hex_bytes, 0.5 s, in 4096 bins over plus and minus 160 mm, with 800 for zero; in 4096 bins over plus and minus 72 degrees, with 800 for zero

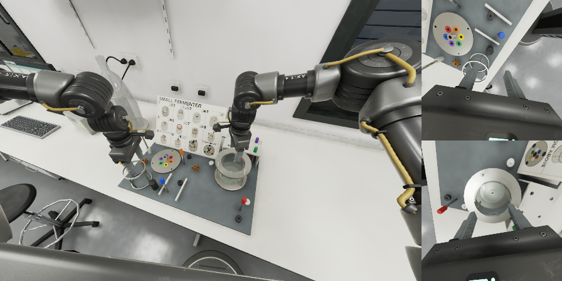R 105 466 384, 0 100 0, -16 0 99, 70. L -280 445 313, 0 100 -1, -2 -1 -100, 56. Base. Camera 682, 0 72 70, 100 0 0

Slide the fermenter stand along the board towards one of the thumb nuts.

8008008008008008005D159F68CA3B8008025C57DE800800800
